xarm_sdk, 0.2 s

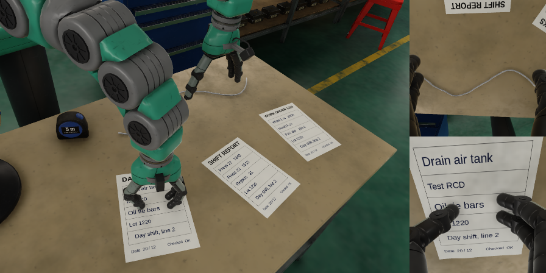R 835 -108 26, 1 2 -100, 54 84 2, 44, tips 0 -31 145, 12 30 146, -12 30 146. L 753 142 173, 0 0 -100, -12 -99 0, 126, tips 0 75 145, 12 -74 147, -12 -74 147. Camera 1099 -372 602, -39 60 -70, 74 66 14
right.set_servo_cartesian([834.9, -108.3, 25.7, 178.6, -0.1, 147.4])
right.set_gripper_position(294)
right.move_thumb(0.0, -30.8, 145.4)
right.move_index(11.5, 29.8, 146.4)
right.move_middle(-11.5, 29.8, 146.4)
left.set_servo_cartesian([752.6, 142.4, 173.0, -180.0, 0.0, -7.1])
left.set_gripper_position(850)
left.move_thumb(0.0, 75.2, 145.4)
left.move_index(11.5, -74.1, 146.5)
left.move_middle(-11.5, -74.1, 146.5)

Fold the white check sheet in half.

right.set_servo_cartesian([834.9, -108.3, 22.9, 178.6, -0.1, 147.4])
right.set_gripper_position(293)
right.move_thumb(0.0, -31.0, 144.7)
right.move_index(11.5, 30.5, 146.5)
right.move_middle(-11.5, 30.5, 146.5)
left.set_servo_cartesian([752.7, 142.4, 173.0, -180.0, 0.0, -7.1])
